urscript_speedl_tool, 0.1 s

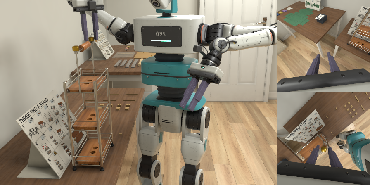R -223 187 1406, 0 100 0, 82 0 57, 39. L 162 405 1066, -52 77 -38, -60 0 80, 32. Base. Camera 729, -1 31 95, 100 4 0

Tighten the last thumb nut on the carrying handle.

speedl(in_tool([0.000, 0.000, 0.000, 0.00, 0.00, 0.00]), a=5) # right
rq_move(184) # right
speedl(in_tool([0.000, 0.000, 0.000, 0.00, 0.00, 0.00]), a=5) # left
rq_move(190) # left
set_base([0.000, 0.000, 0.00])
